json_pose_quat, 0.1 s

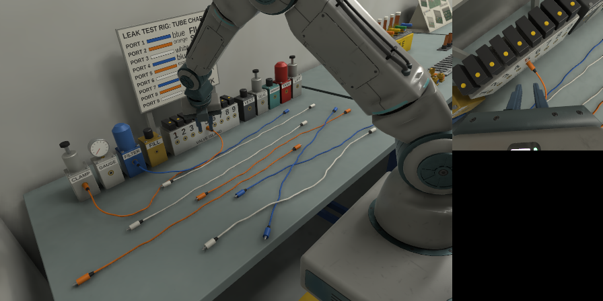R 665 47 939, 35 -24 -91, -57 -82 0, 23. Base. Camera -41 506 1353, 68 -51 -52, -65 -75 -12
{"arm": {"position": [0.665, 0.047, 0.939], "rotation": [0.063, 0.931, -0.294, 0.207], "gripper": 0.023}, "base": [0.000, 0.000, 0.000]}

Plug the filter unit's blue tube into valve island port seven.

{"arm": {"position": [0.660, -0.012, 0.940], "rotation": [0.079, 0.906, -0.363, 0.202]}}
